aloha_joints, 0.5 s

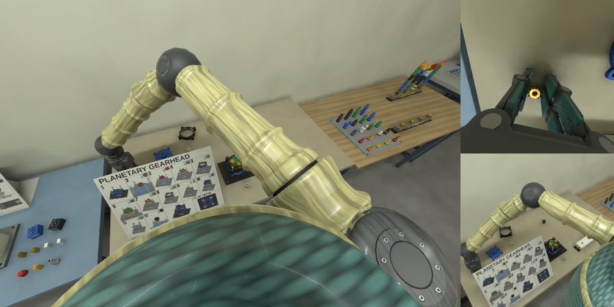R joints 100 -15 43 73 -59 -48 85, 715 274 22, 0 0 -100, -24 -97 0, 26. Torso joints 804. Base. Head -21 53. Camera 119 -27 793, 55 -22 -80, -37 -93 0
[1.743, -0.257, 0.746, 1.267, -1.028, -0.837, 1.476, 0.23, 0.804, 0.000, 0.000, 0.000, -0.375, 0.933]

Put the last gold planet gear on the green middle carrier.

[1.785, -0.227, 0.754, 1.306, -1.013, -0.842, 1.455, 0.01, 0.804, 0.000, 0.000, 0.000, -0.374, 0.932]
